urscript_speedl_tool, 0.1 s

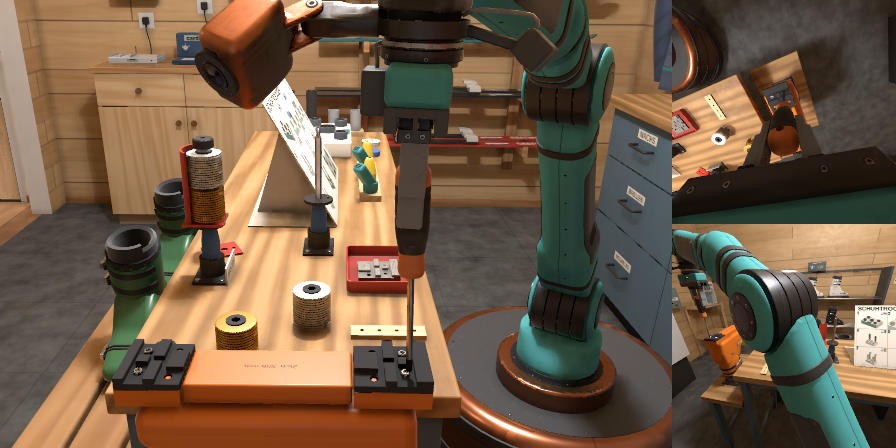R 65 177 483, -1 100 0, -15 0 -99, 31. Camera 1292, 0 37 93, 100 -1 0

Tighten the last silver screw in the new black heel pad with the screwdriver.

speedl(in_tool([0.000, -0.005, 0.001, 0.04, 0.00, 2.06]), a=5)
rq_move(205)
